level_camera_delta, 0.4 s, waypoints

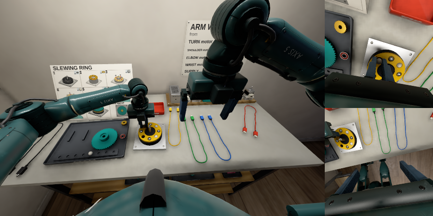R 116 222 220, 0 100 0, 100 0 6, 110. L -91 422 352, 0 100 0, 100 0 9, 15. Base. Camera 478, 0 66 75, 100 0 0

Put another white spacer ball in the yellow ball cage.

L500500500500500500515 B500500500
